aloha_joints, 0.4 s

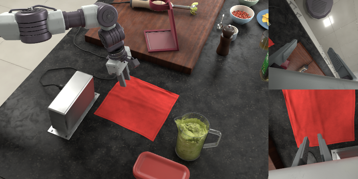R joints 108 38 -121 50 -74 13 -33, 645 -471 53, 18 -15 -97, -70 -71 -2, 28. L joints 159 -4 -134 87 -40 70 -173, 446 -14 317, 0 0 -100, 0 100 0, 104. Torso joints 689. Camera 325 -1323 1025, 26 62 -74, 93 -36 2
[2.771, -0.077, -2.333, 1.525, -0.690, 1.227, -3.013, 1.00, 1.883, 0.658, -2.120, 0.865, -1.300, 0.232, -0.575, 0.27, 0.689]

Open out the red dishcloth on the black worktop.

[2.770, -0.076, -2.333, 1.525, -0.689, 1.226, -3.013, 1.00, 1.934, 0.835, -2.153, 0.945, -1.372, 0.271, -0.696, 0.27, 0.689]
